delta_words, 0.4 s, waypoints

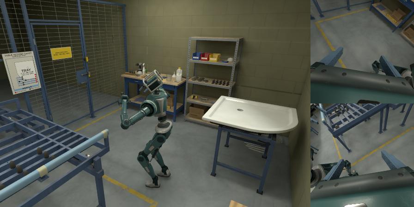R -175 825 2525, -63 57 -53, -61 6 79, 110. L -351 829 2046, -16 64 75, 98 0 21, 110. Base. Camera 1141, 0 37 93, 100 0 0

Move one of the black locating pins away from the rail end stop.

R right 1 up 1 near 1 tipaway 0 L near 1 tipaway 0 B600478632
